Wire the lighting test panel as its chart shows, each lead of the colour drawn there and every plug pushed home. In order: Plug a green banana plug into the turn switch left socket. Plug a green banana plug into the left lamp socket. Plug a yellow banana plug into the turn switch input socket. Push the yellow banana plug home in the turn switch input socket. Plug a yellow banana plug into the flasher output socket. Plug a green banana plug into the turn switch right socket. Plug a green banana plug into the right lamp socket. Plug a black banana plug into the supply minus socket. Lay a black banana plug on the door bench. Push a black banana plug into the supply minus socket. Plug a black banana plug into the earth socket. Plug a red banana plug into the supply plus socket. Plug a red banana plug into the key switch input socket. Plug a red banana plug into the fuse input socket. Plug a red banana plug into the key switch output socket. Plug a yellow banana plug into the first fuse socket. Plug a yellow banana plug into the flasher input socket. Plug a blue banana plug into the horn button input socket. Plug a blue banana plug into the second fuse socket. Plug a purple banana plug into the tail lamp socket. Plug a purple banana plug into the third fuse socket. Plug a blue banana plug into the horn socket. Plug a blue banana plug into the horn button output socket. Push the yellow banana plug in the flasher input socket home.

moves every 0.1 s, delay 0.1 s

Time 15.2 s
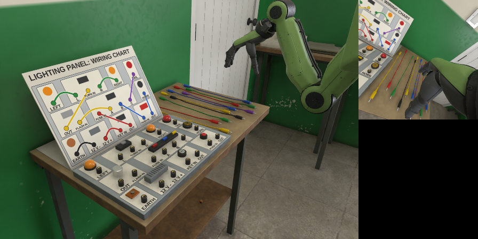C528 R554576489501600501426500568096t515488623i521606624m504606625r487607622e609585446

hold
Rm500498500
Ri498500500m500481499r500489501
Ri496500500m500456485r500458494
Ri495500500m502445462r502437467
Rm502459456r503449447
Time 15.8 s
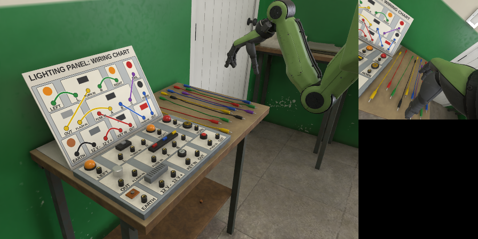C528 R554576489501600501426500568086t515488623i518605624m504573618r487578620e609585446

Ri498500500m502482469r502477457
Rr501496479
Rm500499493r500499493
Rr500500495
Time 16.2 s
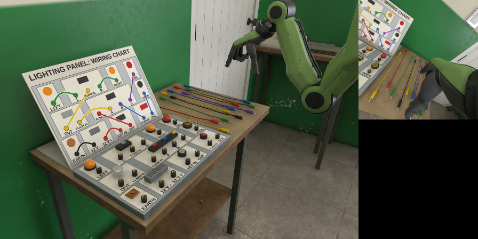C528 R554576489501600501426500568072t515488623i516605624m506544579r490540571e609585446

R500498500
R500492500e500492500
R500483500e500483500
R500476500e499478501
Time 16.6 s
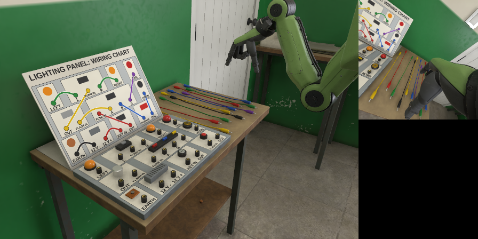C528 R554574489501600501426500568072t515488623i516605624m506543575r490540566e609584446

R500474499e497477502
R500476500e498478502
R500479500e499479500
R500480500e500479500
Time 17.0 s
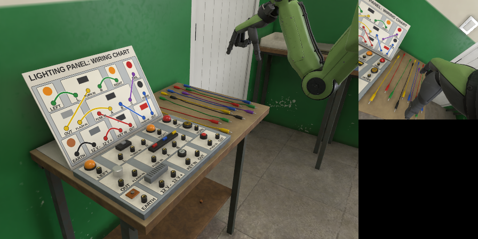C528 R554563489501600501426500568072t515488623i516605624m506543575r490540566e608574447

R500480500e500479500
R500480500e500480500
R500480500e500480500
R500484500e503481497
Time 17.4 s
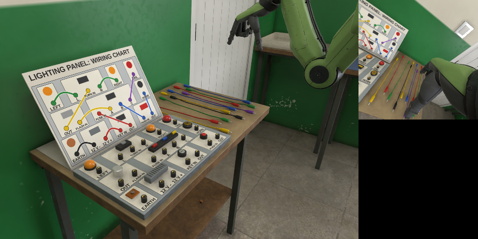C528 R554555489501600501426500568072t515488623i516605624m506543575r490540566e608565447

R500492500e504487496
hold
hold
hold
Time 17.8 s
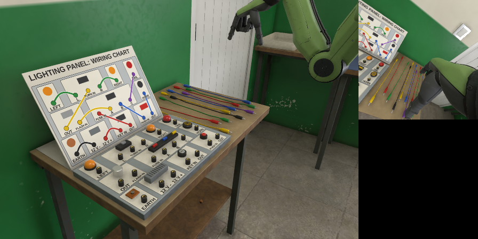C528 R554552489501600501426501568072t515488623i516605624m506543575r490540566e609560446

hold
hold
B500500504
B500500512
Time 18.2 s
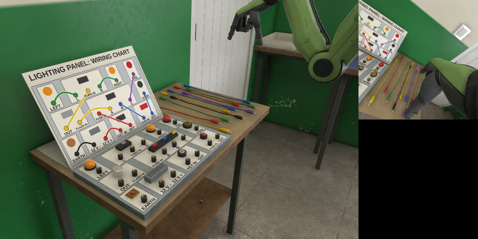C528 R554552489501600501426500568072t515488623i516605624m506543575r490540566e609560446

B500500524
R498500500 B500500536
R498500499 B500500546
B500500555
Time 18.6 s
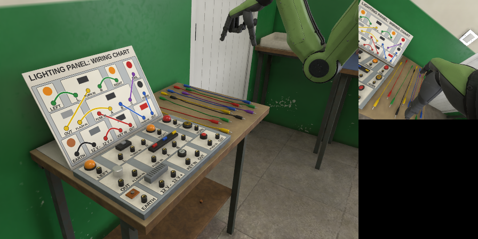C528 R545552483501600501421500561072t515488623i516605624m506543575r490540566e605560445

B500500563
B500500570
B500500575
B500500578
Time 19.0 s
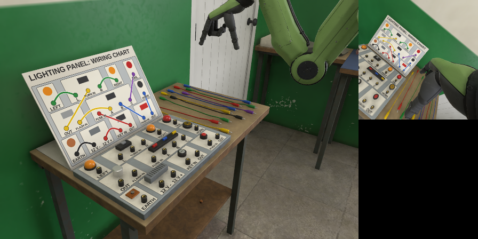C528 R527552467501600501411500545072t515488623i516605624m506543575r490540566e593560441

R499499499 B500500580
B500500580
B500500578
B500500575
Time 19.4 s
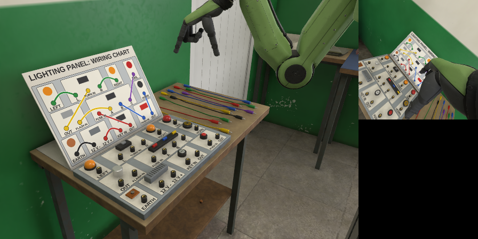C528 R509551443501600501403500523072t515488623i516605624m506543575r490540566e579560434

B500500570
B500500563
R501500500 B500500555
B500500546
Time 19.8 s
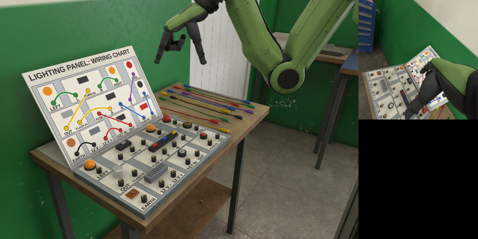C528 R499551420501600501400500503072t515488623i516605624m506543575r490540566e569560425

B500500536
B500500524
R500500501 B500500513
hold
